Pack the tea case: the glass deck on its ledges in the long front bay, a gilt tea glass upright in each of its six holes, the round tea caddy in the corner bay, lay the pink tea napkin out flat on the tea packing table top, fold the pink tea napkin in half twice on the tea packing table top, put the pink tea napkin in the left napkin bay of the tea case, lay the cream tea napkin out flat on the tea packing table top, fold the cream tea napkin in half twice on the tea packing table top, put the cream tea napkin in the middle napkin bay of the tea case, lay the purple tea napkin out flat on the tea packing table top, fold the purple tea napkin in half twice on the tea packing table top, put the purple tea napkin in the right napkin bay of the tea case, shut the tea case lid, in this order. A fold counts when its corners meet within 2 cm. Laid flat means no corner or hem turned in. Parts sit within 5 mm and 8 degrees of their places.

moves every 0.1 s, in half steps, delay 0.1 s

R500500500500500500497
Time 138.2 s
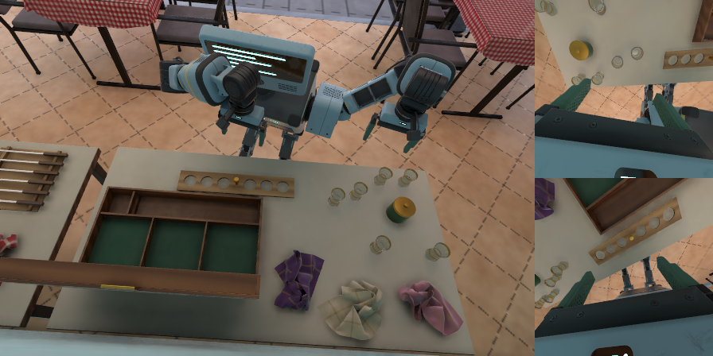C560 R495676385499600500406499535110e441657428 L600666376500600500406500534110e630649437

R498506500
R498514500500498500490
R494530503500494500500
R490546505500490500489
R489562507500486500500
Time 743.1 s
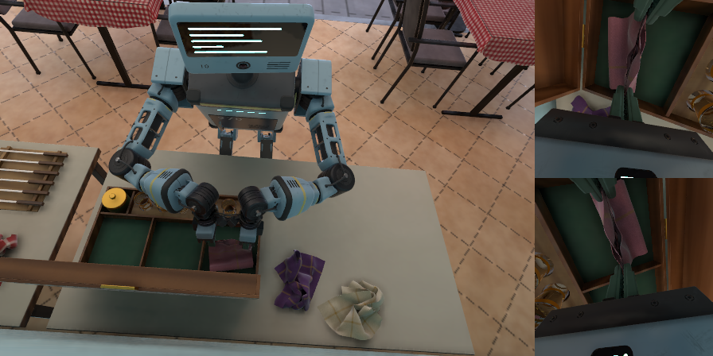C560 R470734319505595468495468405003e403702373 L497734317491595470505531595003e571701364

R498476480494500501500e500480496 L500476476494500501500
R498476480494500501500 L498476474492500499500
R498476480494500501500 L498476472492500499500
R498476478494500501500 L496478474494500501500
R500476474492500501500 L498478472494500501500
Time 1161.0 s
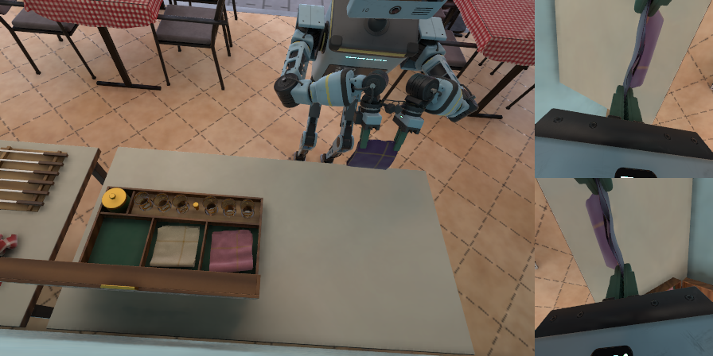C560 R598698397504588452495452412003e535687452 L627697395490588454505547588003e696688442

hold
hold
hold
B501499500
B502497500
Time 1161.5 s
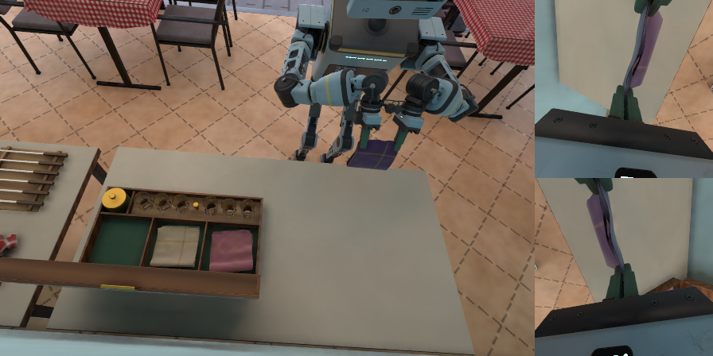C560 R598698397504588452495452412003e535687452 L627697395490588454505547588003e696688442

B502495500
L498500498 B503493500
B504491500
B504489500
B505487500
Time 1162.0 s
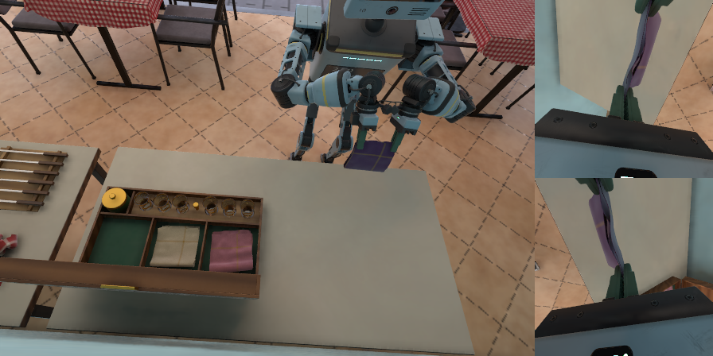C560 R594698396504588452495452412003e532687450 L623697394490588454505547588003e693688441

B506485500
B507483500
B508482500
B509480500
B509478500
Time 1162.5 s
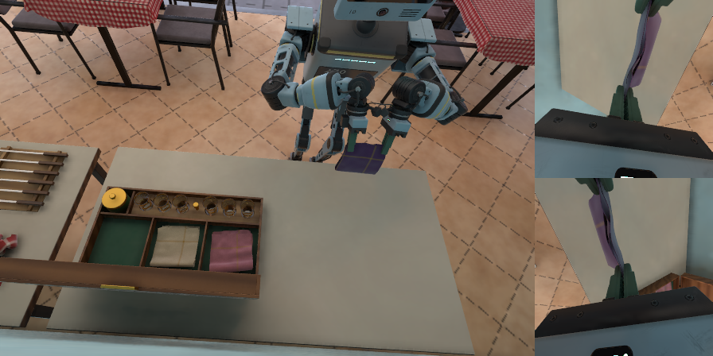C560 R585698393504588452495452412003e523687448 L614697391490588454505547588003e684688438

B510476501
B511474501
B511473500
B512472500
B513470500
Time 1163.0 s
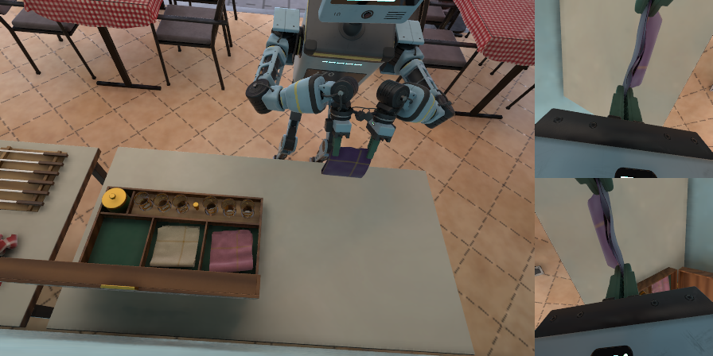C560 R570698388504588452495452412003e509687443 L600697386490588454505547588003e670688433

B513468500
B513467500
B514466500
B515465500
B515465500
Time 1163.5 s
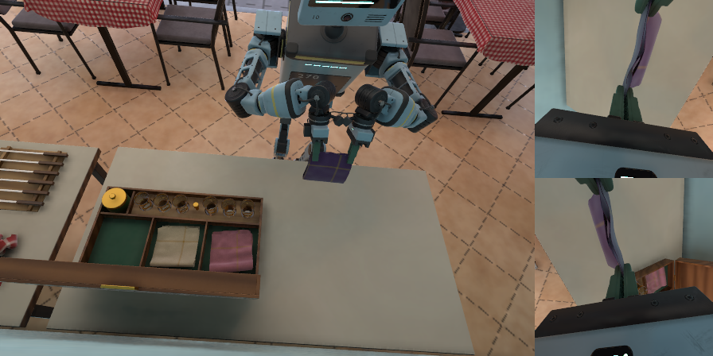C560 R550698381504588452495452412003e487687435 L579697379490588454505547588003e648688425

B515463501
B516462501
B516462500
B516461500
B516461500
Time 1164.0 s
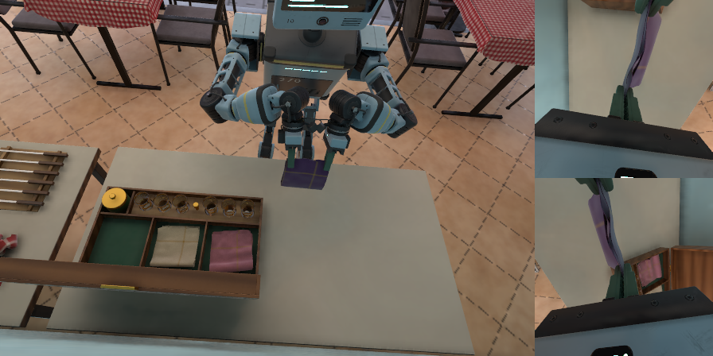C560 R529698373504588452495452412003e466687428 L558697371491588454504547588003e627688418

B517461500
B517460500
B517459500
B517460501
B517460501
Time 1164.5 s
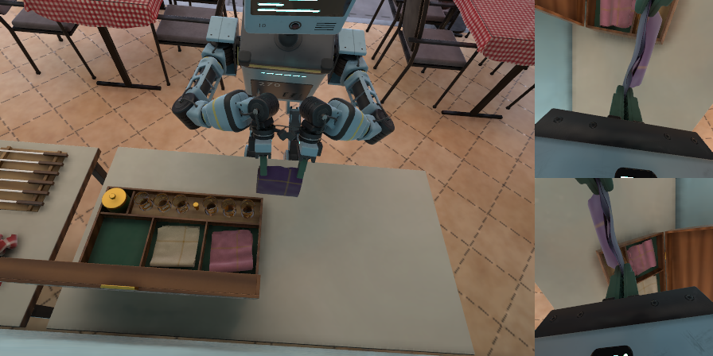C560 R506698365504588452495452412003e444687420 L535697364491588454504547588003e605688410

B517460500
B516460500
B516461500
B516461500
B516462500
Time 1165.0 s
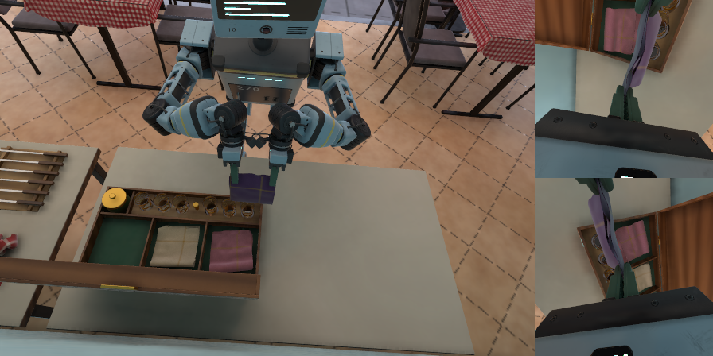C560 R484698358504588452495452412003e421687412 L513697356491588454504547588003e582688403

B516462501
B516463501
B515464500
B514466500
B514467500
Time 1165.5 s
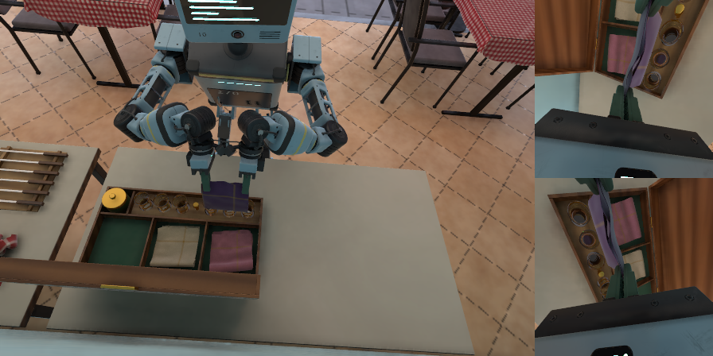C560 R464698350505588452495452412003e401687405 L493697349491588454504547588003e562688396

B514467500
B513468500
B512470500
B512472500
B512473500
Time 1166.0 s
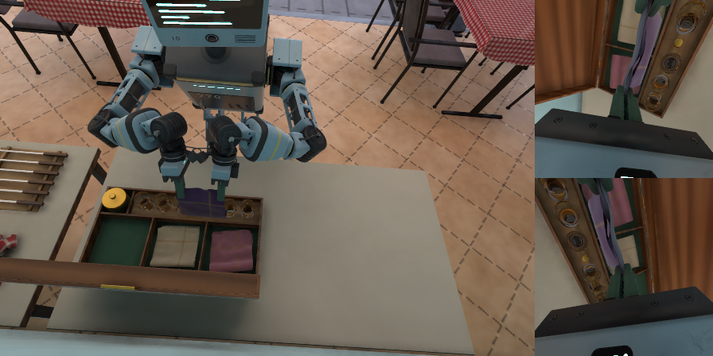C560 R448698345505588452495452412003e386687400 L477697343491588454504547588003e547688391

B511475500
B510476500
B509478501
B508480501
B507482500
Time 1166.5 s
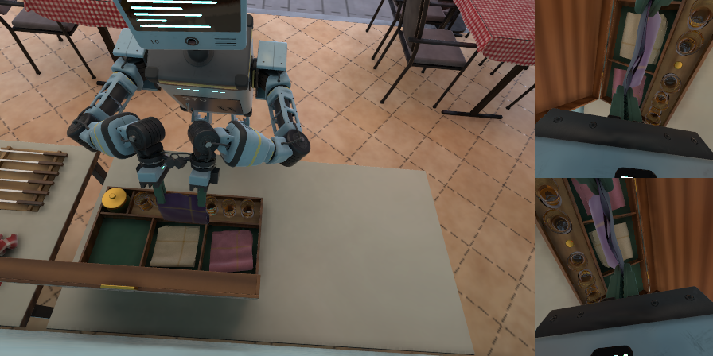C560 R433698340505588452495452412003e370687394 L463697338491588454504547588003e531688385

B507484500
B506485500
B505487500
B505489500
B504491500
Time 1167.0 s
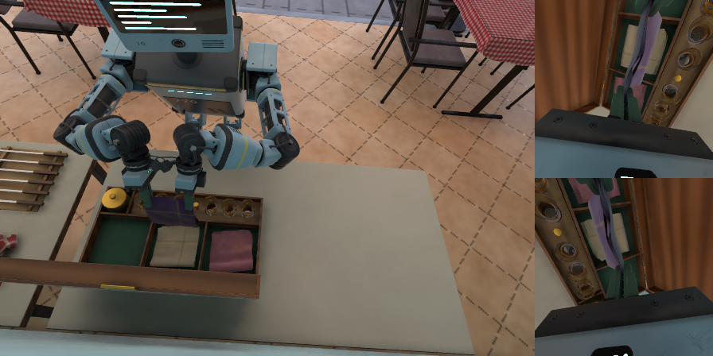C560 R425698337505588452495452412003e362687391 L455697335491588454504547588003e523688382

B503493500
R500500500 B502496500
hold
B500499500
hold
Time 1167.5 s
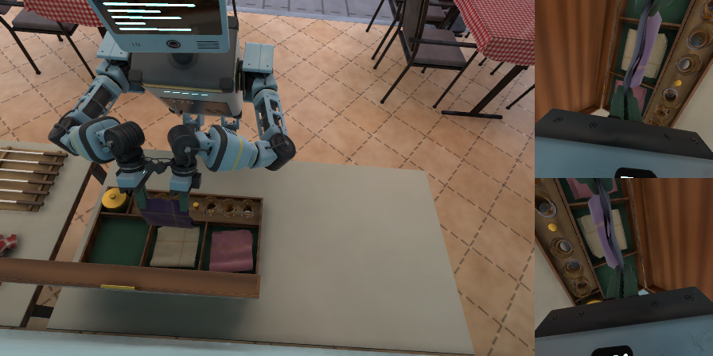C560 R423698336505588452495452412003e360687390 L453697334491588454504547588003e521688382

B501498500
B501497500
B502497500
B502496500
B502495500
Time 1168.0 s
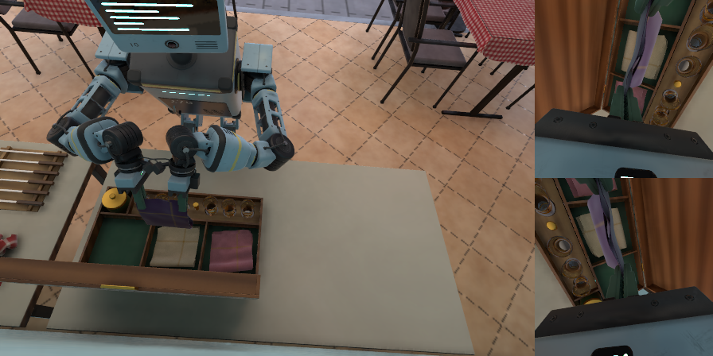C560 R422698336505588452495452412003e359687390 L451697334491588454504547588003e520688381

B502494500
B502494500
B503493500
B503492500
B504492500
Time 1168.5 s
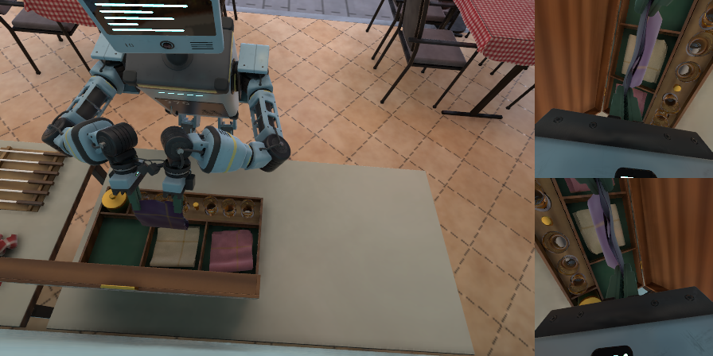C560 R419698335505588452495452412003e356687389 L448697333491588454504547588003e517688380

B504492500
B504491500
B504491500
B504491500
B504490500
